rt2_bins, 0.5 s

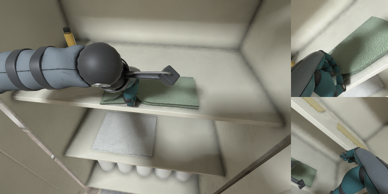R 292 -35 1314, 32 -8 -94, 94 -6 33, 96, tips 15 -12 123, 21 106 124, 4 106 125, -13 107 122, -28 104 102. L 428 85 956, 7 0 -100, -100 0 -7, 0, tips 18 -38 104, 19 -57 104, 6 -44 70, -10 -40 62, -21 -39 56. Camera 134 11 1263, 70 9 -71, 13 -99 0

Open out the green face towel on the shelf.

0 128 128 128 128 128 128 0 128 128 128 128 128 128 128 128 128 128 128 128 128 128 128 145 128 155 128 128 128 255 128 124 127 129 133 128 128 128 124 128 128 126 128 127 126
